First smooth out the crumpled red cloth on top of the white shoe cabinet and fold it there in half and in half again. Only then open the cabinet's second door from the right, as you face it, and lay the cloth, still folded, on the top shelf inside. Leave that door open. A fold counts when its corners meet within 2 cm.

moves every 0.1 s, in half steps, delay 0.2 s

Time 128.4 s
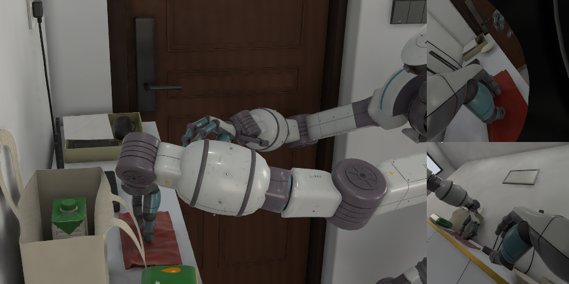C522 R491660627446547431469412464048t521524653i530592654m506593654e583695767 L464673549500600499521499402036t521470653i530414654m506413654e572639529

R509514492492494484500
R509514492491494483500
R513516490489494479500e504514495
R516518489488494476500e505518494
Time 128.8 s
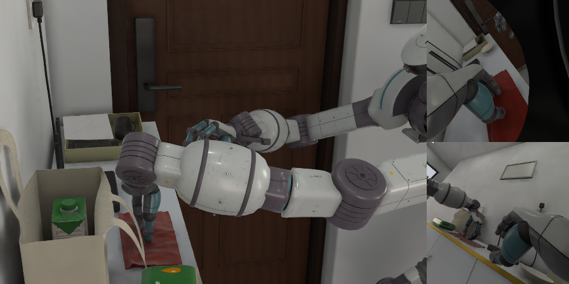C522 R493662625453549427460414468048t521524653i530592654m506593654e583695767 L464673549500600499521499402036t521470653i530414654m506413654e572639529

R517518488488492473500e505516494
R517518488486492472500
R520520488486492469500
R524520486483490467500e506514495
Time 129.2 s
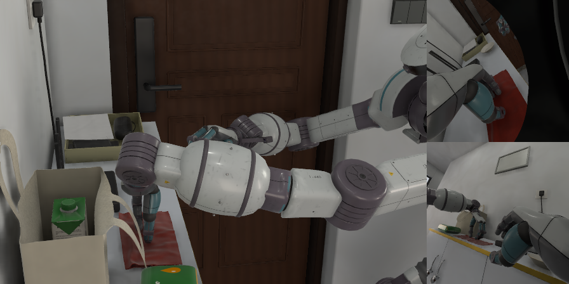C522 R496666623466550420447420472048t521524653i530592654m506593654e584699766 L464673549500600499521499402036t521470653i530414654m506413654e572639529

R525520484481488465500e508518493
R525520484481488462500e509518492
R527516485482488461500e508516493
R529516485482488458500e508516493
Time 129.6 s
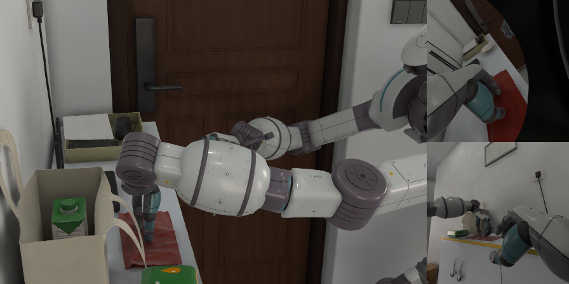C522 R502670619484546413430432477048t521524653i530592654m506593654e585702765 L464673549500600499521499402036t521470653i530414654m506413654e572639529

R532516485480488457500e511518493
R534512486479486456500e511520493
R535510484478484453500e511520493
R535510484480484451500e512520491
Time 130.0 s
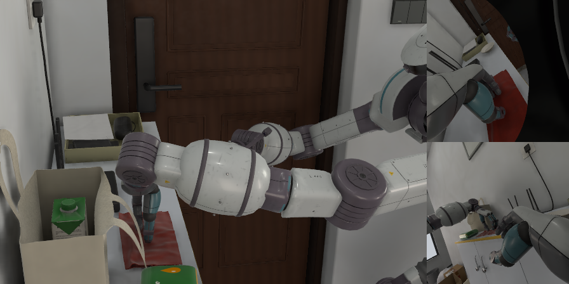C522 R509673616506535406414454478048t521524653i530592654m506593654e587706763 L464673549500600499521499402036t521470653i530414654m506413654e572639529

R535506487478484450500e513520493
R537504491476484449500
R535498491476482449500
R533496493475480448500e515522491
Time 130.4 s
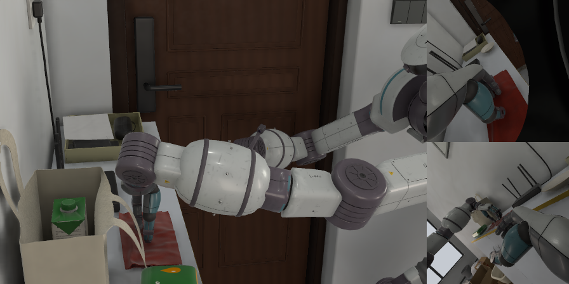C522 R518674613526513404405484472048t521524653i530592654m506593654e590710762 L464673549500600499521499402036t521470653i530414654m506413654e572639529

R534494496473480446500e517524491
R531492499473480446500e517524491
R530488500474480445500e519524489
R526486502473478444500e519524489
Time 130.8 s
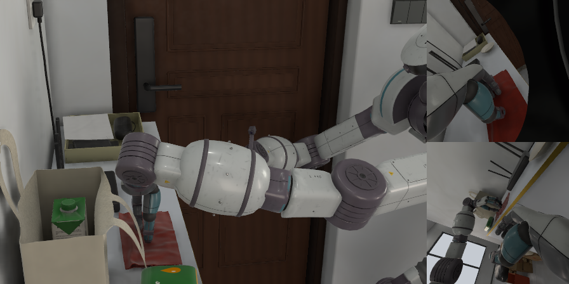C522 R526672612539482410410515459048t521524653i530592654m506593654e594715760 L464673549500600499521499402036t521470653i530414654m506413654e572639529

R524484506472476445500e520526488
R517482511472476445500e521526489
R513482515470476444500e523524490
R509482517469476446500e524526488
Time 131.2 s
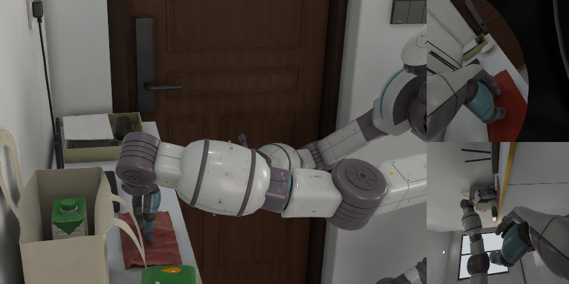C522 R532667613538449423431539439048t521524653i530592654m506593654e598720758 L464673549500600499521499402036t521470653i530414654m506413654e572639529

R505482519469476446500e524526488
R502484524467476444500e524524488
R496486528466476446500e526524490
R492488529465476447500e525524487
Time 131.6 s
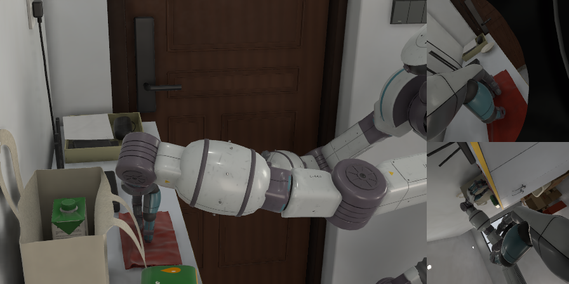C522 R533662618522420443463547420048t521524653i530592654m506593654e602725756 L464673549500600499521499402036t521470653i530414654m506413654e572639529

R487490530465476447500e525524487
R484494533464474449500e525524487
R479498537464476452500e525522487
R476504537464478452500e528522486
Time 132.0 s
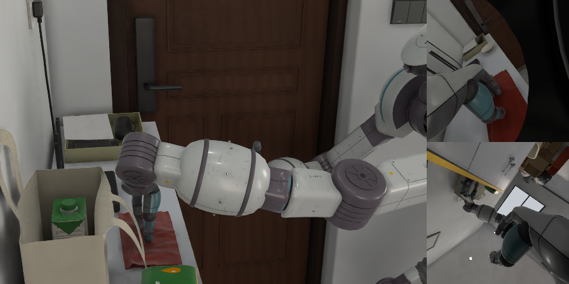C522 R530659625494406467496533406048t521524653i530592654m506593654e608730754 L464673549500600499521499402036t521470653i530414654m506413654e572639529

R473508538462478451500e528522486
R472514539461478452500e527522488
R471518538461478455500e527520488
R471524538462480458500e528518486
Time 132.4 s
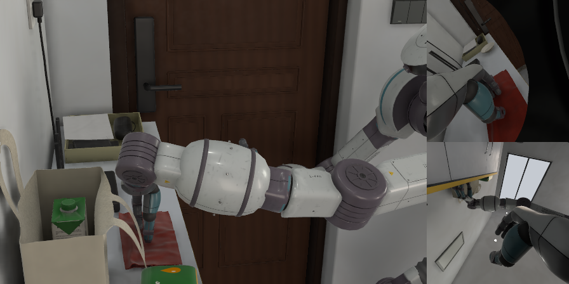C522 R525659633466407486518508402048t521524653i530592654m506593654e614734752 L464673549500600499521499402036t521470653i530414654m506413654e572639529

R469526537462482458500e528518486
R469532537462482458500e527518488
R470536535462482461500e527518488
R471542534463484463500e527518488
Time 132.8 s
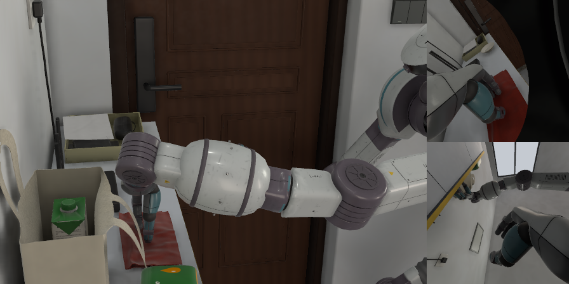C522 R516665643434425504531468411048t521524653i530592654m506593654e619737750 L464673549500600499521499402036t521470653i530414654m506413654e572639529

R474544530463486463500e527516488
R475546529464488465500e527514488
R478546528466488466500e526514490
R480548525466488469500e526514490
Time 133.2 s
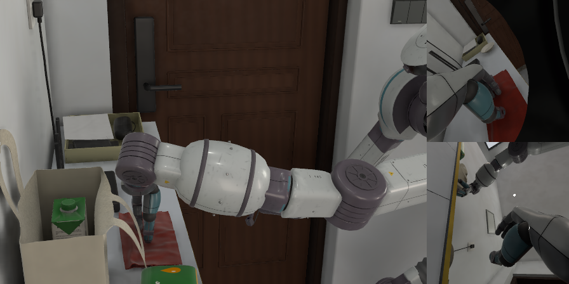C522 R508675651414450511528436428048t521524653i530592654m506593654e625741748 L464673549500600499521499402036t521470653i530414654m506413654e572639529

R483550522468490470500e524512488
R484550521469492471500e523510490
R487550517469492471500e522510492
R489550514471494472500e520510490
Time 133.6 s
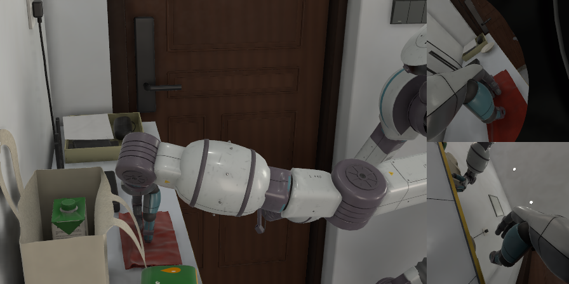C522 R503686656404476512515415449048t521524653i530592654m506593654e630743747 L464673549500600499521499402036t521470653i530414654m506413654e572639529

R492546514473494476500e520510490
R493546512474494478500e519508492
R494544511476496479500e518508493
R495540509479498481500e515506494
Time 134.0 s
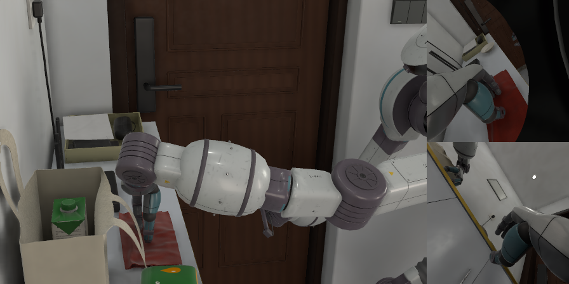C522 R500698660400498509499405470048t521524653i530592654m506593654e634745746 L464673549500600499521499402036t521470653i530414654m506413654e572639529

R497538508481496482500e515506494
R498534506482496484500e514506495
R499530504485498486500e511504496
R500526503487498487500e509504495
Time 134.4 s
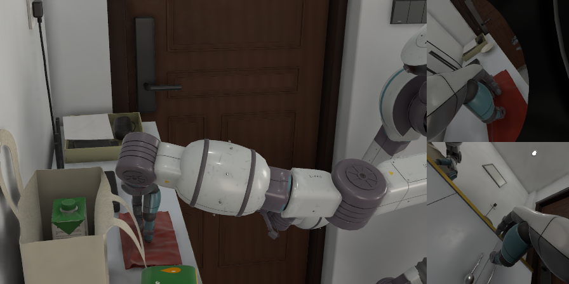C522 R499708662401514504486402486048t521524653i530592654m506593654e637746745 L464673549500600499521499402036t521470653i530414654m506413654e572639529

R500524503489498489500e508502496
R500520503489500491500e507502498
R500514503492500494500e505502496
R502510501495500496500e504502498
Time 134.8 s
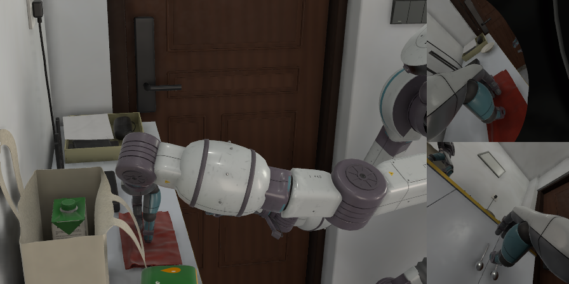C522 R499714662403524500476403495048t521524653i530592654m506593654e640747744 L464673549500600499521499402036t521470653i530414654m506413654e572639529

R500506500497500498500
hold
hold
hold
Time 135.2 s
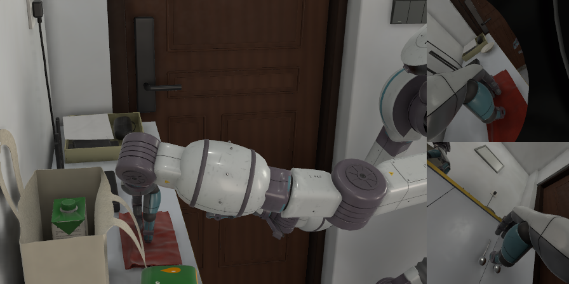C522 R499717662404527499473404500048t521524653i530592654m506593654e640747744 L464673549500600499521499402036t521470653i530414654m506413654e572639529

L500504500
L500510500
L500514500
L500514500
L500514500
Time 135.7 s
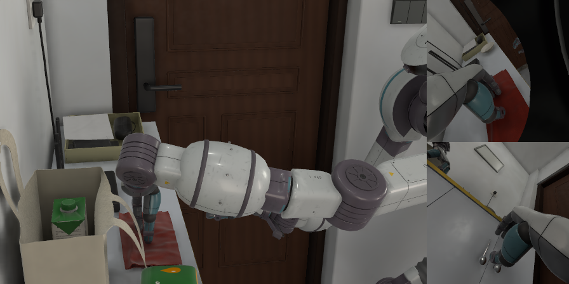C522 R499717662404527499473404500048t521524653i530592654m506593654e640747743 L464674549500600499521499402036t521470653i530414654m506413654e573640528

L500518500
L500520500
Lt501499501i501498501
L500522497t501495501i501502501m500503501
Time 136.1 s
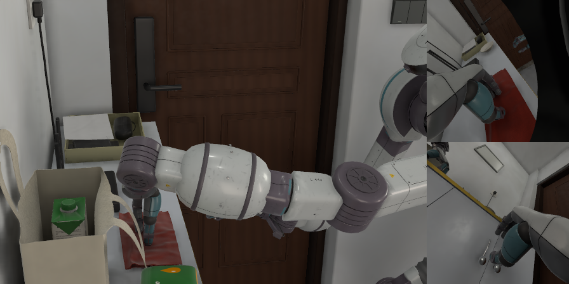C522 R499717663404527499473404500048t521524653i530592654m506593654e640747743 L464675549500600499521500402036t521470653i529415654m506414654e573641528

Lt501494500m500504500
L498524499t501493499i500504500m500505500
Lt501492499i500505500m500505500
Lt501494500i500505500m500505500
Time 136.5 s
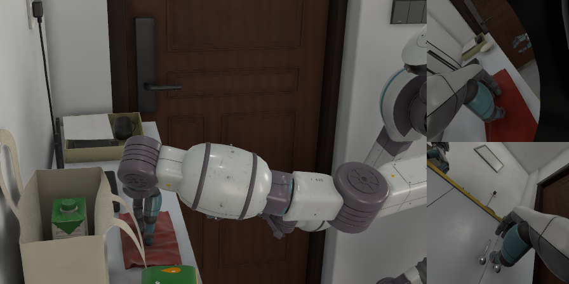C522 R499717663404527499473404500048t521524653i530592654m506593654e640747743 L464675549499600499521499402033t520469654i530416655m506416655e573641528

Li500499500m500505500
Lt501496500m500505500
Lt501495500m500505500
Lt501495500m500505500
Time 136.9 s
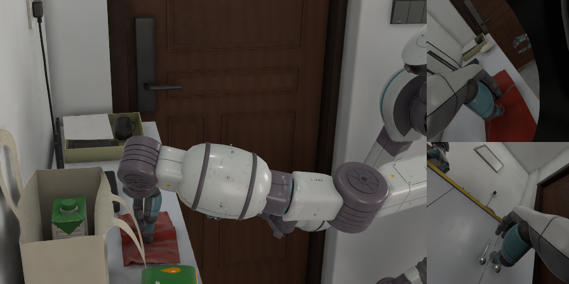C522 R499717663404527499473404500048t521524653i530592654m506593654e640747743 L464675549499600500521500402022t521463653i530420655m506422654e573641528

Lt501494500m500505500
Lt501493500m500505500
Lm500505500
Lt501492499m500505500
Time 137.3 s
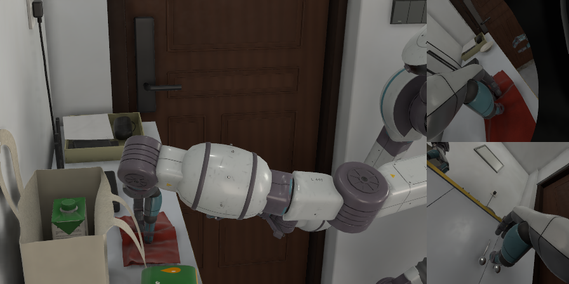C522 R499717663404527499473404500048t521524653i530592654m506593654e640747743 L464675549500600499521499402018t521461654i529418654m506427655e573641528

Lt501491499m500506500
Lt501491499m500506500
Lt501491499m500506500
Lt501490499m500506500
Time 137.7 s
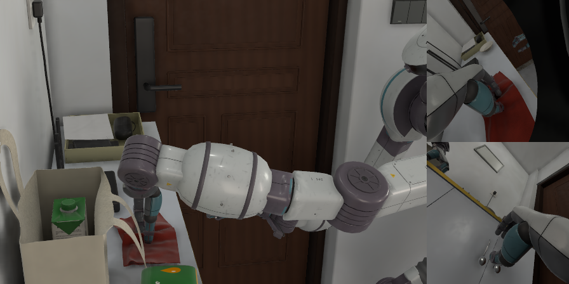C522 R499717663404527499473404500048t521524653i530592654m506593654e640747743 L464675548500600498521498402013t521459654i530418654m506432655e573641528

Lm500504499
Lt501490498i500501500m500502499
Lt502477492i500510497m501506496
L496524502t504465486i500518495m501510494
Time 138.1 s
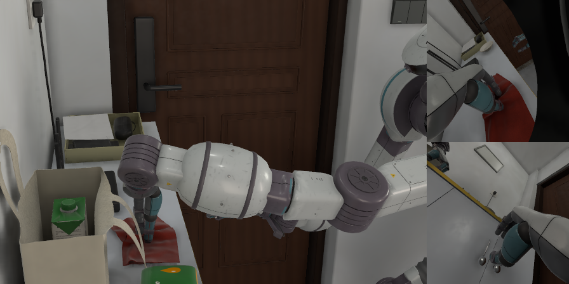C522 R499717663404527499473404500048t521524653i530592654m506593654e640747743 L464675548500600498521498402007t520455655i530418654m506438655e573641528

L496524502t505461482i500519494m501513493
hold
hold
Lt503467484
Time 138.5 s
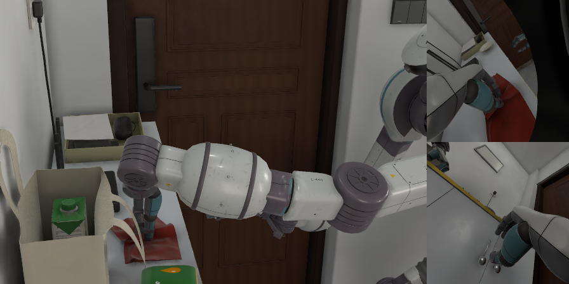C522 R499717662404527499473404500048t521524653i530592654m506593654e640747743 L464675548500600498521498402000t523448653i530428652m506437654e573641528

hold
L497502500500500500500
L497500500501500498500
L497490500
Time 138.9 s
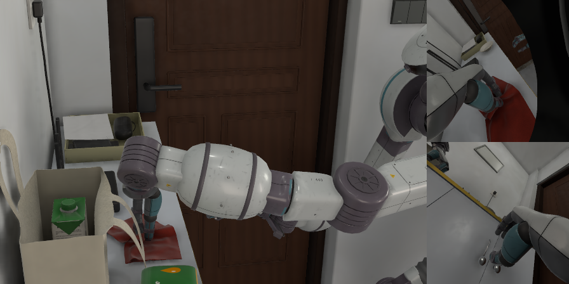C522 R499717663404527499473404500048t521524653i530592654m506593654e640747743 L464675548500600499521499402000t523447653i530428652m504439654e573641528

L500462500
L502434501
L502414507500498500500
L505412514500492500500
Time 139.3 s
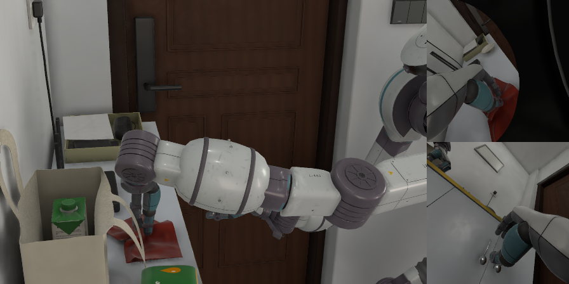C522 R499717662404527499473404500048t521524653i530592654m506593654e640747743 L464670548500600499521499402000t523446653i530427652m504440654e572639529

L510424530500484500500e516474477
L517442546500474500500e527492452
L523458566500464500500e533508442
L527470579502458501500
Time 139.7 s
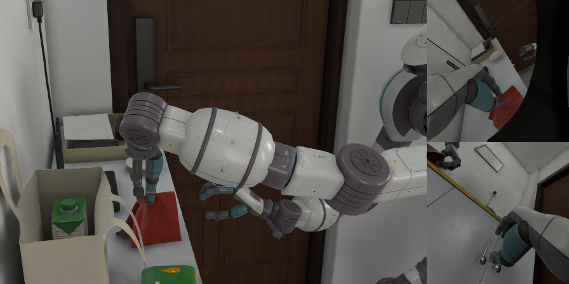C522 R499717663404527499473404500048t521524653i530592654m506593654e640747743 L465654552500600499527499404000t523446653i530427652m504440654e573631529

L531478587503454500500
L530476589503452500500
L530480589503452500500i499513495e521492473
L531482587502452501500e519484479
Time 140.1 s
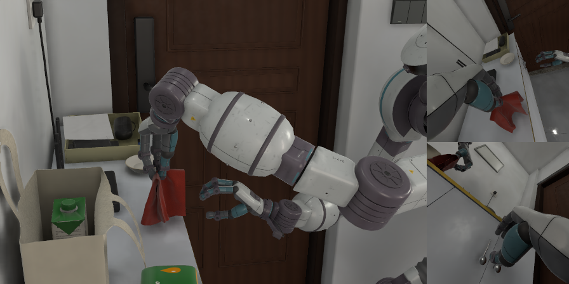C522 R499717662404527499473404500048t521524653i530592654m506593654e640747743 L471645570501600499559499419000t523446653i530427652m504440654e580633517

L529488580502452501500e513482487
L525496572502452501500e506482495
L521506564503452500500e500480503
L519504560502452501500e493480512
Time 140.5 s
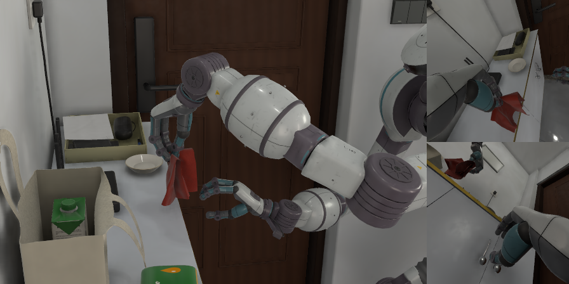C522 R499717662404527499473404500048t521524653i530592654m506593654e640747743 L477642589501600500584499445000t523446653i530427652m504440654e583629514

L522510557500452500500e487482520
L520512556500452500500e486476525
L517512556500452500500
L518512555500454500500
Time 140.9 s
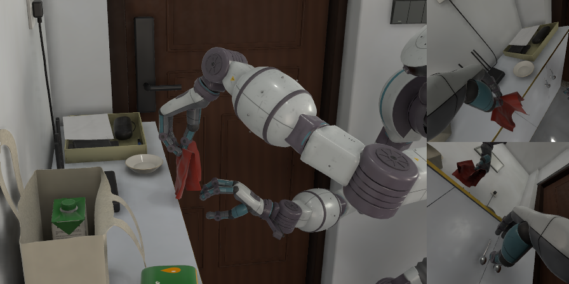C522 R499717662404527499473404500048t521524653i530592654m506593654e640748743 L481644602500600501598500479000t523445653i530426652m504440654e582625516

L518512549498458499500
L513510538498464499500
L509506527500476500500
L507504518500486500500
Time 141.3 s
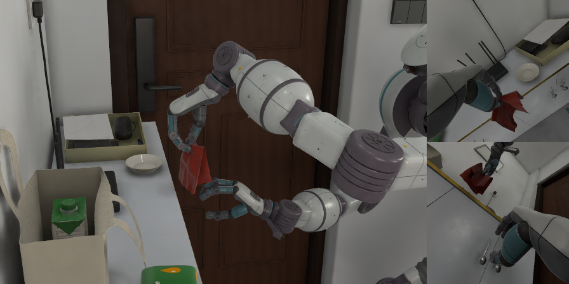C522 R499717662404527499473404500048t521524653i530592654m506593654e640747743 L485646612500600501600500508000t523445653i530426652m504440654e577621524

L502502507498492499500
hold
L499500502
hold
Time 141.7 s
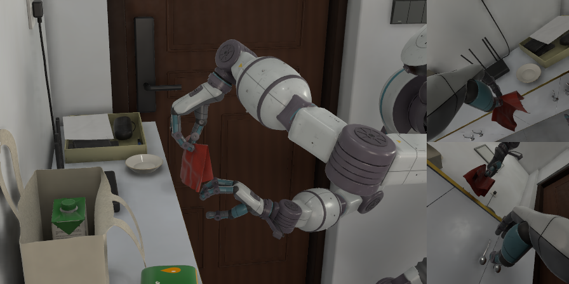C522 R499717662404527499473404500048t521524653i530592654m506593654e640747743 L486647616500600500598499522000t523445653i530426652m504440654e575619528

hold
hold
hold
hold
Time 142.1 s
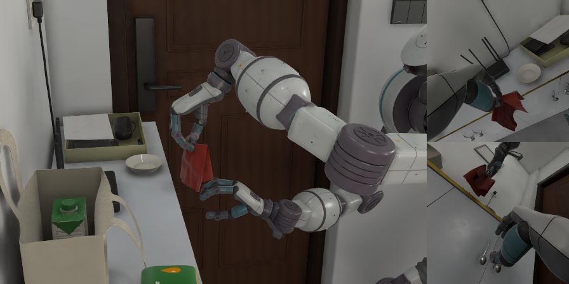C522 R499717662404527499473404500048t521524653i530592654m506593654e640747743 L486647616501600500598499522000t523445653i530426652m504440654e574619529

hold
hold
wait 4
L500512500501500498500
L497526500
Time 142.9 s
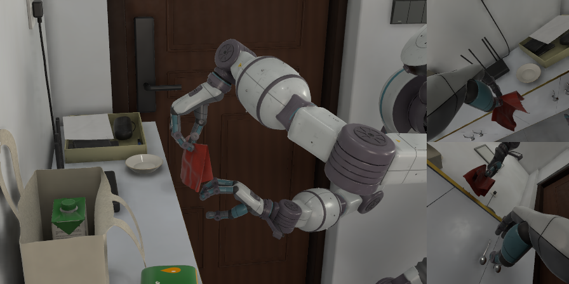C522 R499717662404527499473404500048t521524653i530592654m506593654e640747743 L486647616501600500598499522000t523445653i530426652m504440654e574619529

L490544500501500496500e497514500
L481554498502500491500
L470554497502500491500
L458548493502500491500
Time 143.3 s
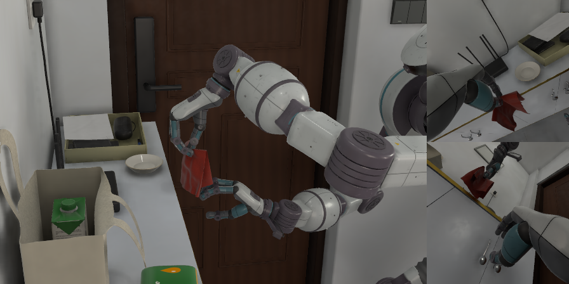C522 R499717662404527499473404500048t521524653i530592654m506593654e640747743 L485652616502600501598497522000t523445653i530426652m504440654e574621529

L449540491501500493500
L446534491502500494500
L442528490502500497500
L440524489502500497500e483508532
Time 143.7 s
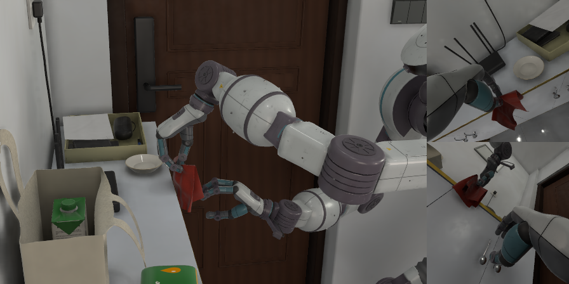C522 R499717662404527499473404500048t521524653i530592654m506593654e641747743 L477663615510600502597490521000t523445653i530426652m504440654e571627533

L439520491e482502537
L439516491500500500500e483506538
L445514490e487506533
L452516490e491506528
